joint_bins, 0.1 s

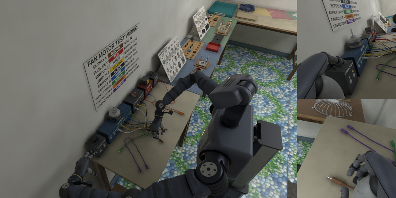R joints 68 54 -104 101 -61 40 139, 382 -144 30, -40 15 -91, 35 94 0, 13, tips 17 27 106, 17 67 107, 6 43 74, -10 40 66, -22 39 59. L joints 64 31 -56 28 132 -85 -75, 638 241 152, -16 -58 -80, -44 76 -47, 96, tips 15 12 123, 21 -106 124, 4 -106 125, -13 -107 122, -28 -104 102. Torso joints 734. Camera 188 613 1166, 25 -67 -70, -93 -37 1

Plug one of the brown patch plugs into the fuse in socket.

127 129 127 130 127 123 132 35 128 128 128 128 128 128 128 128 128 128 128 128 128 128 128 128 128 128 129 128 128 128 255 128 128 128 128 128 128 128 128 128 128 128 128 128 128 128 128
